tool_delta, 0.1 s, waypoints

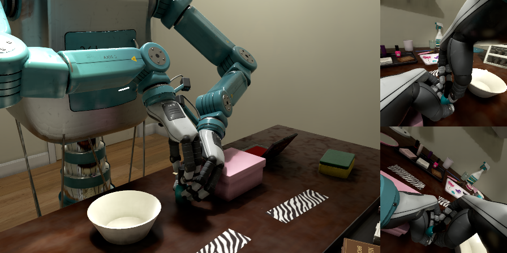R -11 298 641, 3 100 2, 50 0 -87, 33, tips 15 23 125, 21 70 125, 4 71 125. L -10 339 644, -59 70 -39, -55 0 84, 22, tips 15 -28 124, 21 -65 126, 4 -66 125. Camera 367, 0 31 95, 100 -1 0

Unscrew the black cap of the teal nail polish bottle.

R500500500499495541501t500500500i500500500m500500500 L497501502500499499485t500479493i500515495m500505499
